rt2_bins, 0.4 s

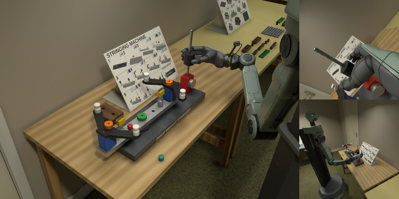R 595 160 234, -13 99 -3, 99 13 -8, 90, tips 19 2 149, 27 111 150, 5 111 150, -16 112 146. Base. Camera -584 579 895, 79 -15 -59, -19 -98 1

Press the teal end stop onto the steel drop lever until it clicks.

0 128 128 156 128 128 128 55 128 128 128 128 128 128 128 128 128 128 128 128 128 128 128
